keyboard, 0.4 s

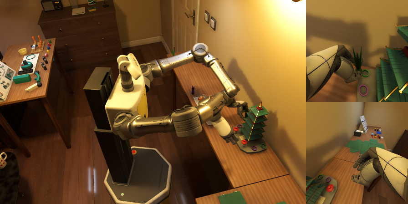R 349 1022 793, 49 87 10, 20 1 -98, 22, tips 15 31 134, 25 70 135, 6 69 135, -11 43 72. L 507 1147 1046, 34 87 -37, -74 0 -68, 6, tips 16 -35 133, 17 -66 135, 7 -49 68, -11 -47 60. Base. Camera 1995, -5 68 73, 100 8 0

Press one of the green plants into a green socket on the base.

L> d10 f6 s13 x6 thumb -1 1 0
